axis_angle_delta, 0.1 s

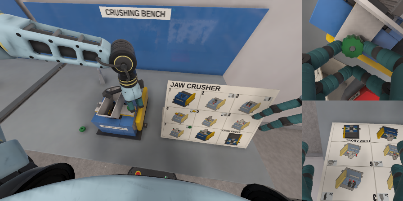R 284 -369 271, 0 0 -100, 0 100 0, 112, tips 19 -66 131, 19 66 131, -19 66 131, -19 -66 131. L 368 100 182, 0 0 -100, 86 51 0, 22, tips 18 19 130, 19 -19 131, -19 -6 126, -19 6 126. Camera 126 5 543, 60 5 -79, 9 -100 0

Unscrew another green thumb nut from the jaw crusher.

right position: 0.0 0.0 0.0; thumb: 0.0 0.0 0.0; index: 0.0 0.0 0.0; ring: 0.0 0.0 0.0
left position: 0.3 0.0 0.0; rotation: 0.01 0.00 1.00 5.4; gripper: 0.7; thumb: 0.0 -1.4 -0.4; index: 0.0 2.3 -0.9; middle: 0.0 0.5 -0.2; ring: 0.0 -0.5 -0.2
